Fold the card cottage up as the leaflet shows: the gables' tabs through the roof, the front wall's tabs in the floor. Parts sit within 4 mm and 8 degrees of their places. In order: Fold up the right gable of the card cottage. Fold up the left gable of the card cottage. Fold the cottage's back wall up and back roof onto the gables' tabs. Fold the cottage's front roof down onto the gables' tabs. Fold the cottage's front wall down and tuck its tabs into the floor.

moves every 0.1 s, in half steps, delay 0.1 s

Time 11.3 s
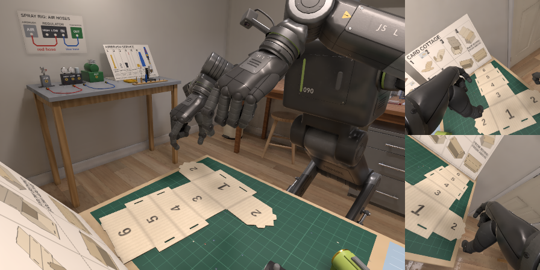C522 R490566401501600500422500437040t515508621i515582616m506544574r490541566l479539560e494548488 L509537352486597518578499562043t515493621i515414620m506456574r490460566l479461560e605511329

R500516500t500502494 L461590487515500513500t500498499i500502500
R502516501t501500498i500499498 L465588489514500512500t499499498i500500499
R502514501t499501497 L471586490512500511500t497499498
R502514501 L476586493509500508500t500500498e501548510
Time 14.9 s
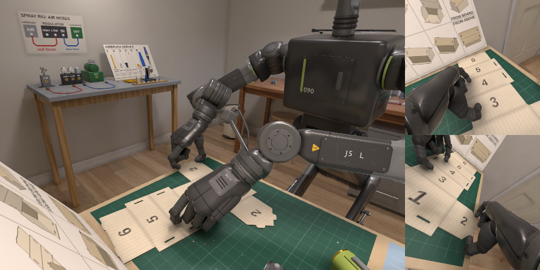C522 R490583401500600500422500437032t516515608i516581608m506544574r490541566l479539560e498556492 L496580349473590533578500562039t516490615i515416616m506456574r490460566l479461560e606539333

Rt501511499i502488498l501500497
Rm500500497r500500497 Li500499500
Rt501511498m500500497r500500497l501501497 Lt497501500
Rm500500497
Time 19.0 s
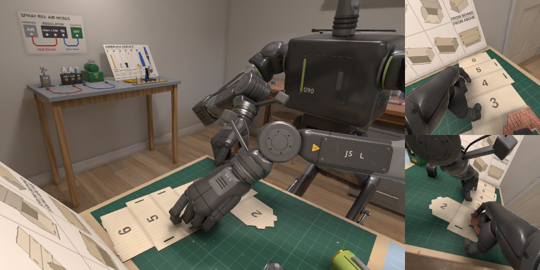C522 R521575378516597480421500439040t515509616i515584617m506544574r490540566l479539559e505561470 L496580349473590534578500562039t515491615i515416616m506456574r490460566l479461560e606539333

R501512498i500500499
hold
R502504501i500501501 Li499500500
Ri500502501
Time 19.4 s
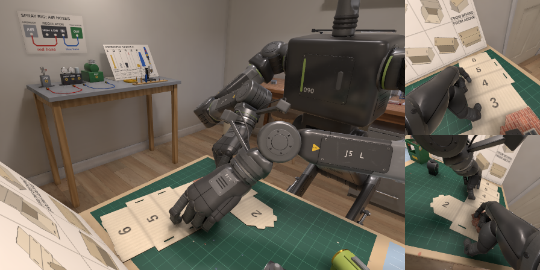C522 R521578377515597479421499439039t515509616i515583615m506544574r490540566l479539559e506563470 L496580349474590534578500562039t515490615i516416616m506456574r490460566l479461560e606539333

hold
hold
Ri500503502 Lt498501501
hold
Ri501503502
hold
Ri501504501
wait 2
Ri500505501
hold
R502502501
R497484505
R492462514i500505501
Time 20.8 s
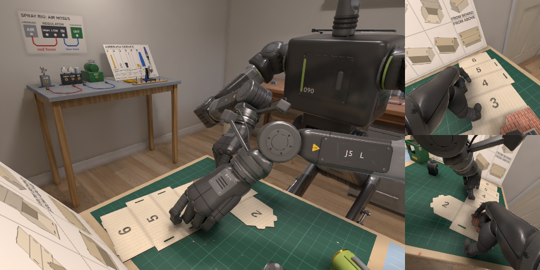C522 R521578377515597479421499439040t515509616i515585617m506544574r490540566l479539559e506563470 L496580349473590534578500562039t515491616i515416616m506456574r490460566l479461560e606539333

R480442527i499500500 Lt497500500
R471436543i499497499e470468524
R459444555i500496499e467468541 Li500499500
R452456563502500501500
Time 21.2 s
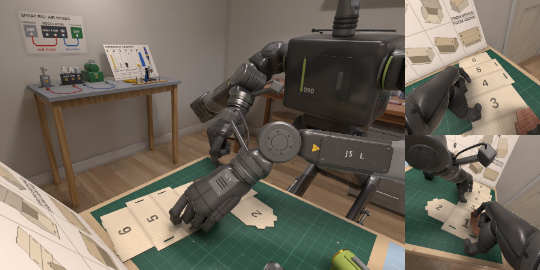C522 R517567383516597479421500439041t515509616i515586617m506544574r490540566l479539559e503559472 L496580349473590534578500562040t515491615i515416616m506456574r490460566l479461560e606539333

R454470564507500504500
R461472556513500510500
R486462520522500515500e476450477
R513452482524500518500e476424429
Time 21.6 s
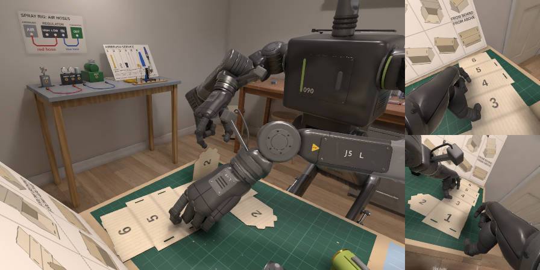C522 R508560395511598485421500439040t515509616i515584616m506544574r490540566l479539559e497553482 L496580349474590534578500562040t515491615i515416616m506456574r490460566l479461560e606539333

R534472453522500517500e485418410
R537504448517500514500e496432424
R522530469511500509500e498462464
R506536494e497492498
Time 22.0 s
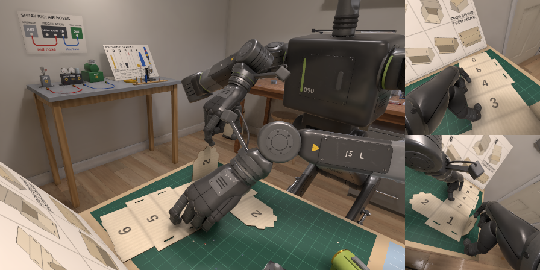C522 R513557387500600499421500439040t515509616i515584616m506544574r490540566l479539559e494539467 L496580349473590534578500562040t515491615i515415616m506456574r490460566l479461560e606539333

R499526506e497506512
hold
hold
hold
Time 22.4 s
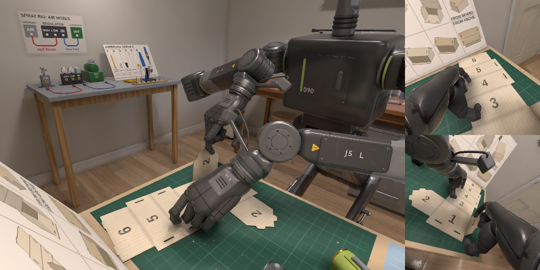C522 R513562387499600500421500439040t515509616i515584616m506544574r490540566l479539559e494538467 L496580349473590534578500562040t515491615i515415616m506456574r490460566l479461560e606539333

R496498511
R491498520
R491498520 Li500501500
R493496512
hold
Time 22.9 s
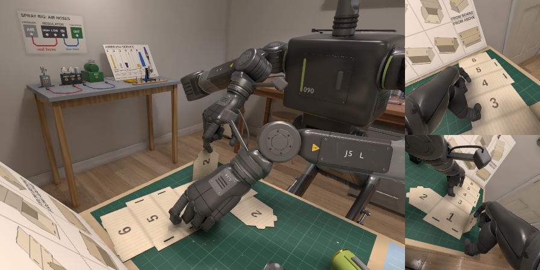C522 R511562390499600500421500439040t515509616i515584616m506544574r490540566l479539559e493538470 L496580349473590534578500562040t515491615i515415616m506456574r490460566l479461560e606539333

hold
hold
R501498503 Lt498500501
hold
hold
R499500502
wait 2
Li500499500
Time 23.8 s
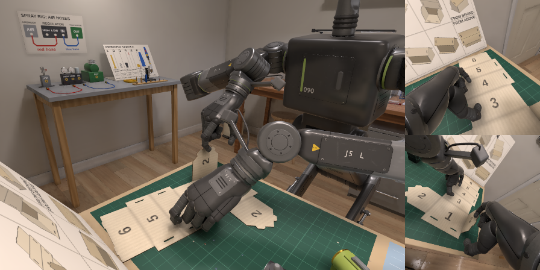C522 R511562391499600500421500439040t515509616i515584616m506544574r490540566l479539559e492538471 L496580349474590534578500562039t515491616i515416616m506456574r490460566l479461560e606539333

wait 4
R506480494 L508482498t499497500i500504500
R508462486499500497500e495466481 L517460494t500490499i501510499m500500498r500500498l500500498
R490450473492500493500e489454491 L543452490497502501500t502484497i502516497m500500497r500500497l500500497
R465456464484502488500e489468507 L573466489497502498500t502484497i502515497m500500497r500500497l501500497
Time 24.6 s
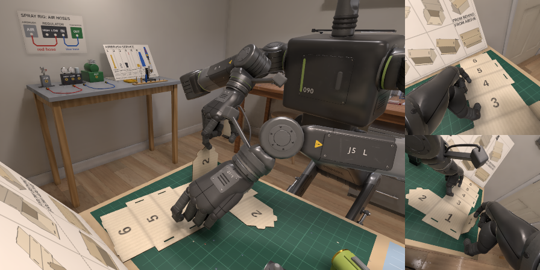C522 R511560390500600500421500439040t515509616i515584616m506544574r490540566l479539559e492535469 L497578348474591533578499563037t514489616i515417616m506456574r490460566l479461560e607537332

R441474450478502483500 L592480488497502498500t500506497i499493498m500500502r500500502l500500501
R428492440473500480500e503528518 L596486490497502498500t499508501i499492501m500500502r500500502e584482475
R420502438469500478500e508538514 L596490490494502494500t500505495i500496494m500500503
R421510436468500479500 L590490492491502492500t500503495i500498495m500500501r500500501
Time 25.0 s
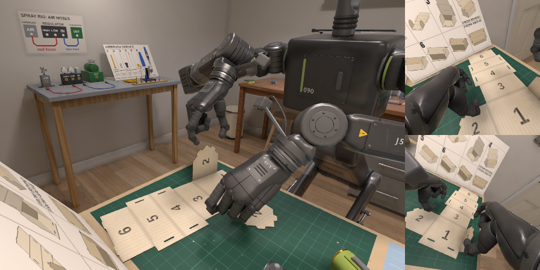C522 R502553379511598486420501439040t515509616i515584616m506544574r490540566l479539559e491533471 L514572346475592531579501562028t515483613i516423614m506457573r490460565l479461559e622534327

R435524433473500482500 L569496501485502487500t499505499i499495500
R455540426480500486500 L549502507479502481500t499506503
R482556427 L528504512474502478500
R503568430 L518506513474502478500i500499501
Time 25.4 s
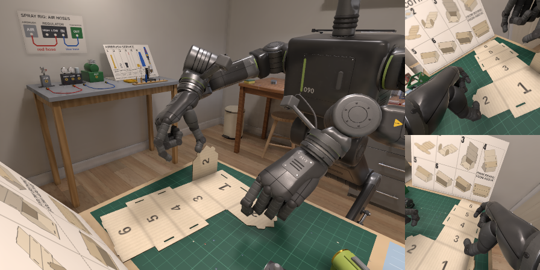C522 R489557364525592470421501439040t515509616i515584616m506544574r490540566l479539559e494539469 L529571345483596522579500561034t515487611i515419612m506457574r490460566l479461559e632531324

R517572434 L512506516473500480500
R521568440501502503500 L511506513474500481500
R515544462 L507502511484500488500
R508518486501500503500 L503498506494500494500
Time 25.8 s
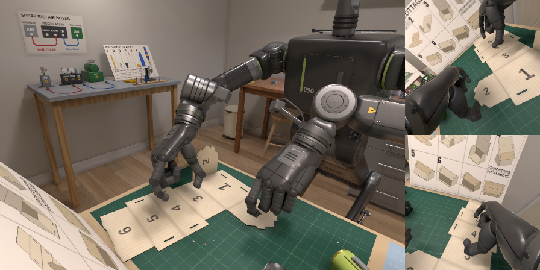C522 R490569351525592469421501439040t515509616i515584616m506544574r490540566l479539559e500544458 L532573346496600505580500561036t515488613i515418613m506457574r490460566l479461559e625529325

L501498503
R502498504499500502500
hold
hold
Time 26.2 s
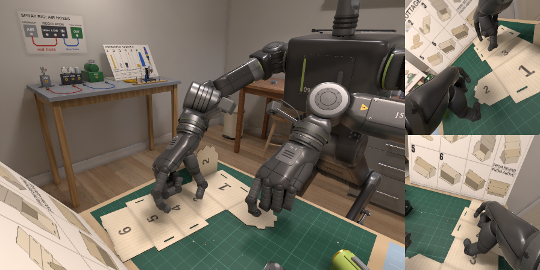C522 R491573348524592469420500439040t515509616i515584616m506544574r490540566l479539559e501545456 L533573346500600500580500561036t515488613i515418613m506457574r490460566l479461559e623529325

hold
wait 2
L501500503
hold
hold
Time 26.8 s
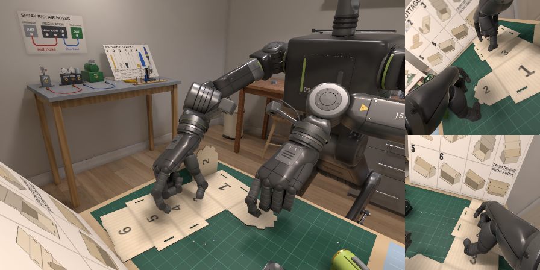C522 R491573348524592469420500439040t515509616i515584616m506544574r490540566l479539559e501545456 L533574347500600501580500561036t515488613i515418613m506457574r490460566l479461559e623529325

hold
R501512503 L501518503
R501526503e501506503 L501538503
R501534503 L501544503
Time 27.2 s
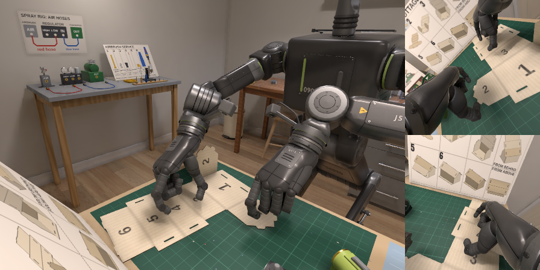C522 R491575348524592469420500439040t515509616i515584616m506544574r490540566l479539559e501546456 L533576347500600501580500561036t515488613i515418613m506457574r490460566l479461559e623530325

R499526502 L501532503
R499520502 L501520503
R501514503 L501514503
L501514503498500499500
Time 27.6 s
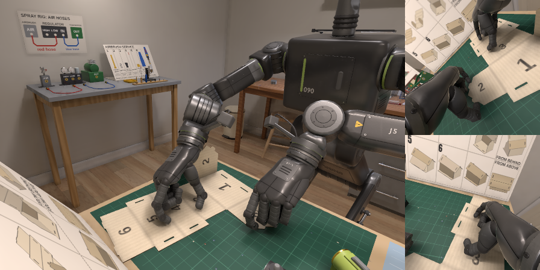C522 R491580348524592469420500439040t515509616i515584616m506544574r490540566l479539559e502547457 L533581347499600500579500561036t514489612i515418613m506457574r490460566l479461559e624533326

hold
Rt499499500 Lt501500501
R500508500
Lt502500501i501500501
L502514501t502495495i501505495
L502516501
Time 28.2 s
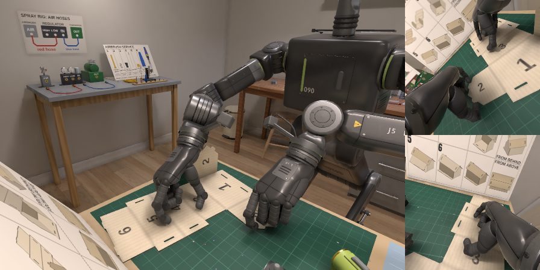C522 R491580348524592469420500439040t516509615i515584616m506544574r490540566l479539559e502548457 L532582347500600500579500561036t514489612i515418613m506457574r490460566l479461559e623533326

Rt498500500 Lt502495496
Lt501498500i500502501
Ri499501500 Lt501495500i500507500m500500498r500499498l500500499
Lt501491499i501511499m500500497r500500497l501500497
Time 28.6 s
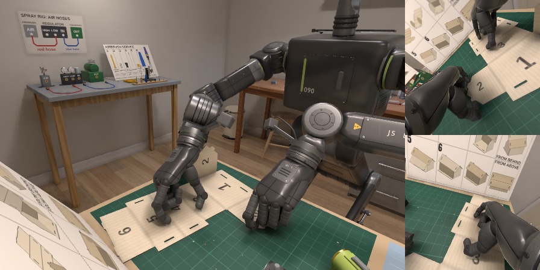C522 R491580348524592469420500439040t516509615i515584616m506544574r490540566l479539559e502548457 L533583347500600500580500560032t515485608i515419609m506457574r490460566l479461559e624534326

Lt502489498i502512498m500500497
Rt498499501 Lm500500497r500500497
Ri500501501 Lm500500497r500500497l501500497
Lm500500497
L501494503m500500497r500500497e499490497
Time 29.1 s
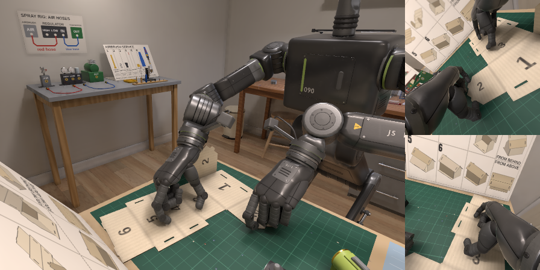C522 R491580348524592469420500439040t515509615i515584616m506544574r490540566l479539559e502548457 L533583347500600500580501560032t515485608i516420609m506456570r490460562l479461556e624534326

L500480504m500500497r500500497l500500498
L496464507
Rt498500501i500502500 L494456510i501512497m500500497r499499498l500499498
L492456514
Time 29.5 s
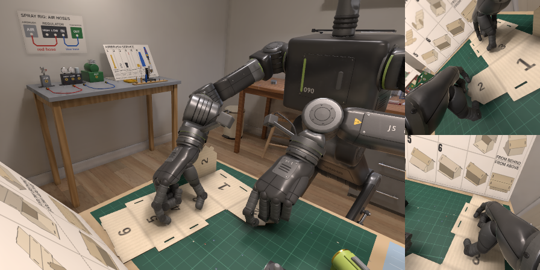C522 R491580348524592469420500439040t515509615i515583617m506544574r490540566l479539559e502547457 L532580347500600500580500561032t516485608i516420610m506456566r491460559l479461553e623531326

Ri500502500 L490458517
L486460520m500499498r500499499l500499499
L484464523
L488478516t500503500i500497500m500500510r500500508l500501508
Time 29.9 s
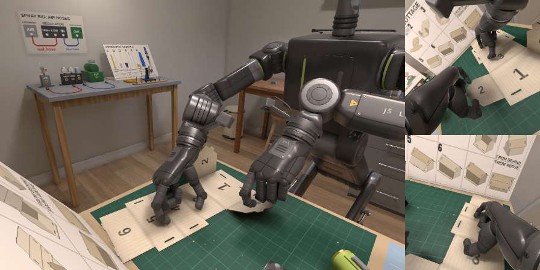C522 R491580348524592469420500439041t515509616i515585617m506544574r490540566l479539559e502547457 L530571350500600500580500561021t517479607i517428608m506456564r490459558l479460552e619529326

L496490507m500501511r500501509
hold
Rt497500501 L502498501r500500502l500500502
Lr500500501
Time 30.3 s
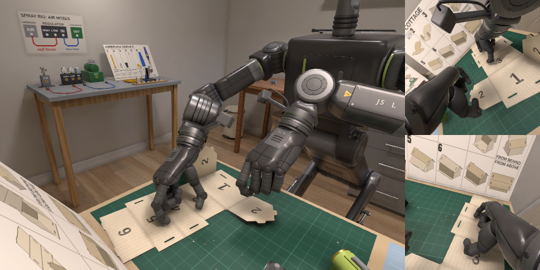C522 R491580348524592469420500439040t515509616i515585617m506544574r490540566l479539559e502547457 L529568352500600500579500561025t517481607i517425608m506457573r490460566l479461559e616528326

L505504496t499505503i499495503
Rt497500500i500499500 L512512486t498507506i498493506
L519520479500498500500
L520522477t499504503e529502494
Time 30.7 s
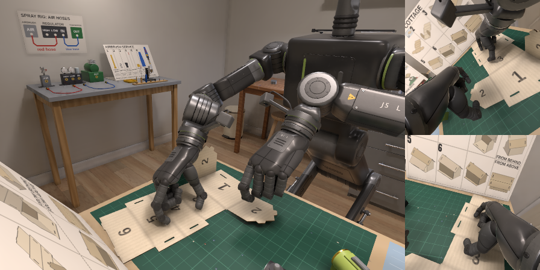C522 R491580348524592469420500439040t515509616i515585617m506544574r490540566l479539559e502547457 L530570351500600500579500561031t516485610i516421611m506457574r490460566l479461560e618528326

L515518481
hold
hold
hold
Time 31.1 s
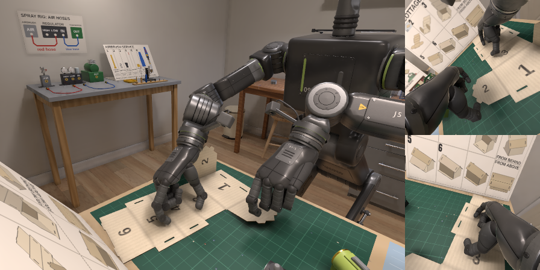C522 R491580348524592469420500439040t515509615i515585617m506544574r490540566l479539559e502547457 L533573347500600500579500561037t515489613i515418614m506457574r490460566l479461560e623529325

hold
Ri500499499
L501510503
L501532503
L499544502
Ri500501500 L499538502
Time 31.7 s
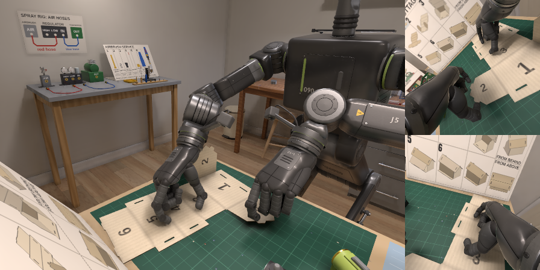C522 R491580348524592469420500439039t515509615i515584616m506544574r490540566l479539559e502547457 L533578347500600500579500561037t515489613i515418614m506457574r490460566l479461560e623530325

Ri500501501 L501526503
L502516501
L502514501t500499500
L502514501
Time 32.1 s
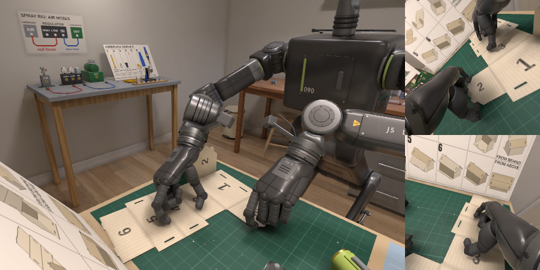C522 R491580348524592469420500439040t515510615i515585616m506544574r490540566l479539559e502547457 L532581347500600500579501561037t515489612i515418613m506457574r490460566l479461560e623533326

Li501500500
Ri500499500
hold
Lt501496496i501503496
Rt497499501 L502514501t501494495i501505495
L502516501i500504497
Lt500500502i500503501
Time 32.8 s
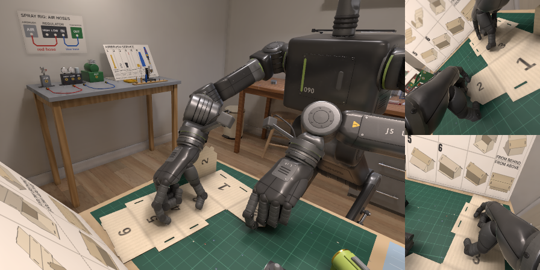C522 R491580348524592469420500439040t515509615i515584616m506544574r490540566l479539559e502547457 L532582347500600500579500561033t515486609i515419609m506457574r490460566l479461560e623533326

Lt500498502i500505501m500500499r500500498l500500499
Lm500500497r500500497l500500497
Lt501496500i501505498
Rt497499500 Lm500500497r500500497
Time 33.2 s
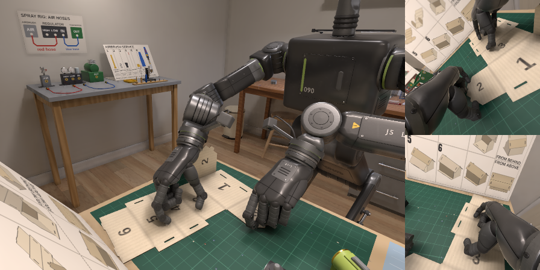C522 R491580348524592469420500439039t515510615i515584617m506544574r490540566l479539559e502547457 L532583347499600500579501561032t515485608i515421609m506456573r490460565l478461559e623533326

Lm500500498r500499498l501499498
hold
L501500503
Ri500501500 L501486503
Rt497499501 L497470505
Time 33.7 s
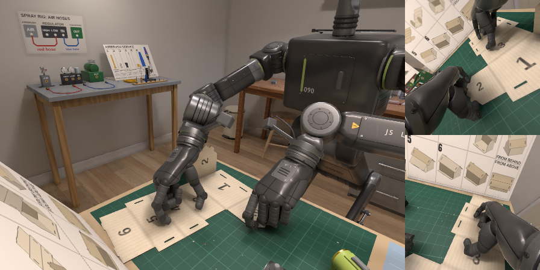C522 R491580348524592469420500439040t515509615i515584616m506544574r490540566l479539559e502547457 L532583347500600500579500561031t515485608i516420608m506456570r490459562l479460556e623533326

L495460509
L493458512e486478496
L491456516
L486456520
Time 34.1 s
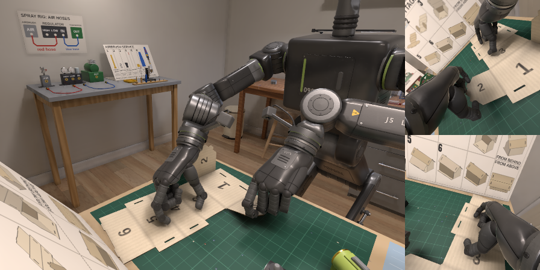C522 R491580348524592469420500439040t515509615i515585616m506544574r490540566l479539559e502547457 L532577348500600500579500561031t515485609i516420608m506456570r490459562l479460556e621531326

L483462525
L485470522t501495499i501507498m500500498r500500499l500500499
L493484512
Rt498500501 Lt501493499i501509498m500500497r500499498l500500498
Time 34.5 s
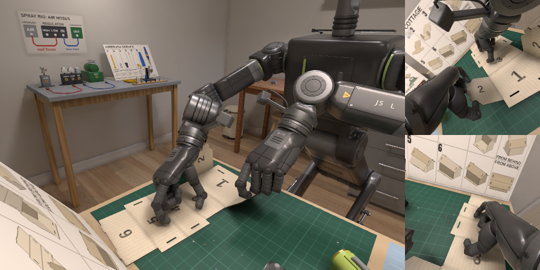C522 R491580348524592469420500439041t515509616i515585616m506544574r490540566l479539559e502548457 L528569352500600500579500561032t515485609i516420609m506456569r490459561l479460555e616528326

hold
Lt500492498i501510497m500499498r500499498l500499498
L501498503t500494499i501508498
L499494506t500498500i500503500m500500501r500501500l500500501
Rt498501500 L503492506502498501500t500501501i500500501
L537494496511494509500t500502502i500499502r500500501
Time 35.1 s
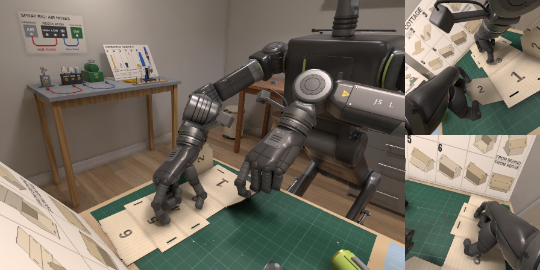C522 R491580348524592469420501439041t515509616i515585616m506544574r490540566l479539559e502548457 L528569353500600500579500561032t515485609i516420609m506456566r490458559l478459553e615527327

L575502481522490517500t500503503i500498503
L591522474528492523500t500503505i500496506m500500501r500500501
Ri500499500 L579544479528496523500t500503504m500500504r500501503l500501502e642514499
L543554493517500514500i500499504m500500505r500501505l501502503e584514507
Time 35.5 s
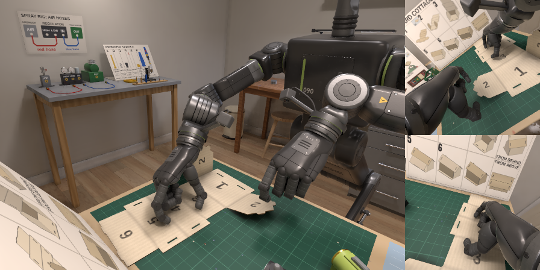C522 R491580348524592469420500439040t515510615i515585616m506544574r490540566l479539559e502548457 L540570350489599512576501565036t515488612i515417613m506456567r490459560l478460554e634530324

L508548507t500502501m500500505e524518507
L483528522502500501500t500501501l501501502e480518502
L476502530t500501501m500500502r500500502l500500502
Rt498500500 L475466532
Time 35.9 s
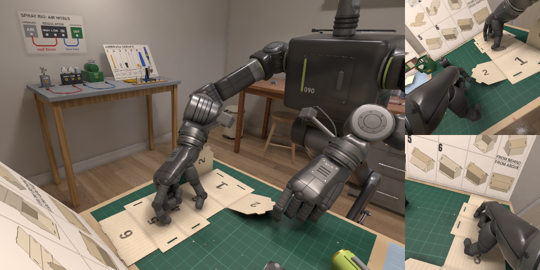C522 R491580348524592469421500439039t515510615i515584616m506544574r490540566l479539559e502547457 L544579351483597520576500565039t515490615i515416617m506456573r491460565l479462557e643533325

L474440533
Rt498500500i500501500 L463430544
L455436555
L443452567
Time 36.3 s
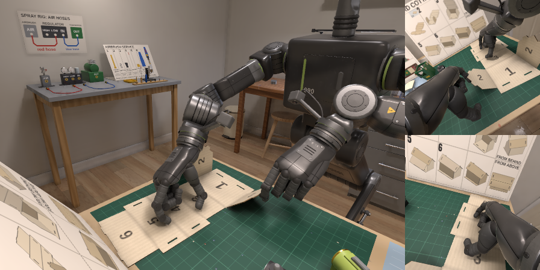C522 R491580348524592469420500439040t515509615i515584616m506544574r490540566l479539559e502548457 L539571357482596520576500565039t515491616i515416617m506456574r491460566l479461559e633532325

L439472573e396494521
L439498573e401502528
L441518570e411514534
L452538560i500500499e431526536
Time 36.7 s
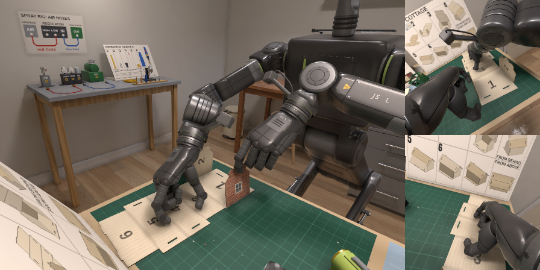C522 R491580348524592469420500439040t515509615i515584616m506544574r490540566l479539559e502548457 L525564372483597520576500565039t515491616i515416617m506456574r491460566l479461559e612531328

L460548549i499500499
Rt498500501 L473550535
L482548524
L490536513
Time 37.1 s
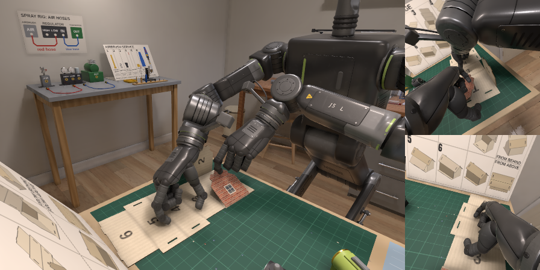C522 R491580348524592469420500439040t515509615i515584616m506544574r490540566l479539559e502548457 L517573382483597520576500565039t515491616i514416616m506456574r491460566l479461559e601537335

L496526507
Rt498500501 L498512503i501500501
L501506503
hold
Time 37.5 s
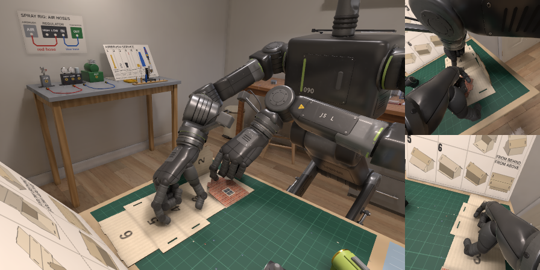C522 R491580348524592469420500439040t515509615i515585616m506544574r490540566l479539559e502547457 L515578384482596519576501566039t515491616i514416615m506456574r491460566l479461559e600540337

hold
hold
Rt498499501
Li501498502
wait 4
Li501497502
hold
L502504504
L505486499
L510466490i501497501
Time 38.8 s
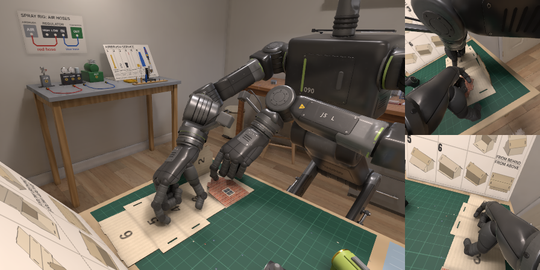C522 R491580348524592469420500439040t515509616i515585616m506544574r490540566l479539559e502547457 L515578384481596519575502566039t515491616i515416617m506456574r491460566l479461559e600540337

L521444475i500499499e520464477
L535436463498500499500i500501499e534458469
Rt497500500 L547446451491500504500i499502499e551464467
L554464443482500508500e563476467
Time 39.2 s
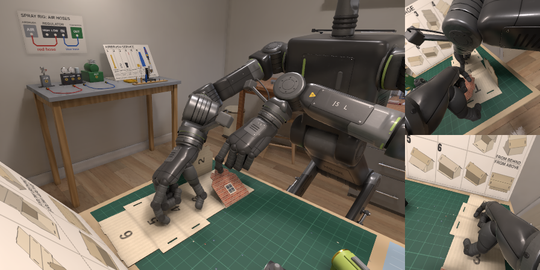C522 R491580348524592469420501439041t516509616i515585616m506544574r490540566l479539559e502547457 L519568379482597519576501566040t515491616i516414617m506456574r491460566l479461559e604534333

L554486443473500510500
L550502453469498510500
L549510487469496510500
L550512522468496512500l500500501
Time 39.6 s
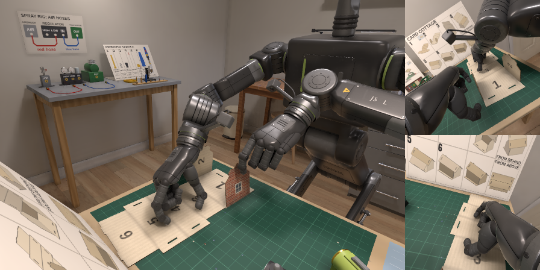C522 R491580348524592469420500439040t515509615i515585616m506544574r490540566l479539559e502548457 L530564367476597502575517564039t515491616i515416617m506456574r491460566l479461559e616531327

L543514541468496512500
L531514543467494513500e453526521
L509514537469494514500
L490516533473496515500
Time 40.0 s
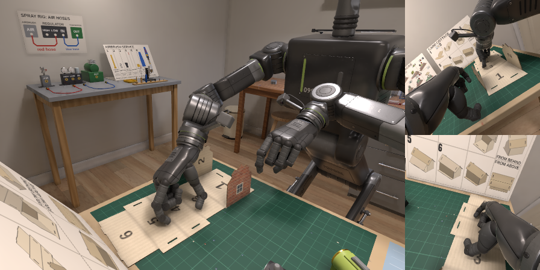C522 R491580348524592469420500439040t515509615i515585616m506544574r490540566l479539559e502548457 L538567371469593483571535561039t515491616i515416617m506456574r491460566l479461560e613536330

L488512521483496509500
hold
hold
Ri500499500 L500500500
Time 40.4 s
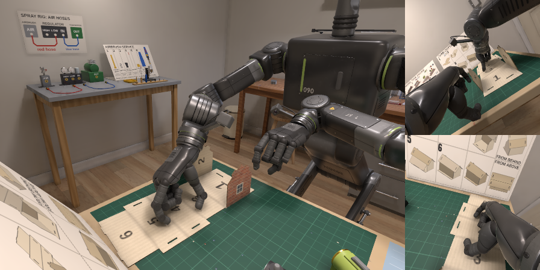C522 R491580348524592469420500439040t515509615i515585616m506544574r490540566l479539559e502547457 L536569376462587467565550557039t515491616i515416617m506456574r491460566l479461560e604540334

hold
Lt504498501i500497500m500500501
Rt498500501 L501498503t529484502i502487501m499501515r499501505l500500501
Lt550463493i504463496m498471546r498491534l500500513
